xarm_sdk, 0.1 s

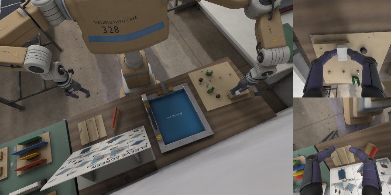R 263 -305 162, 0 0 -100, 15 99 0, 37, tips 0 -27 146, 0 26 146. L 380 543 68, 0 0 -100, 11 -99 0, 20, tips 0 19 145, 0 -18 145. Base. Camera 653 23 836, -42 1 -91, 19 98 -7
right.set_servo_cartesian([263.0, -305.3, 161.7, -180.0, 0.2, 171.2])
right.set_gripper_position(248)
right.move_thumb(0.0, -27.1, 146.0)
right.move_index(0.0, 26.3, 146.4)
left.set_servo_cartesian([380.2, 543.4, 68.2, 180.0, -0.3, 6.1])
left.set_gripper_position(134)
left.move_thumb(0.0, 18.7, 144.9)
left.move_index(0.0, -17.9, 145.5)
base.move(0.0, 0.0, 0.0)

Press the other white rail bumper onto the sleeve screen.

right.set_gripper_position(247)
right.move_thumb(0.0, -27.4, 146.2)
right.move_index(0.0, 26.8, 147.2)
left.set_servo_cartesian([372.7, 529.7, 86.9, 179.9, 0.1, 6.4])
left.set_gripper_position(36)
left.move_thumb(0.0, 1.2, 137.5)
left.move_index(0.0, 7.5, 133.5)
base.move(-0.1, 0.1, 0.0)
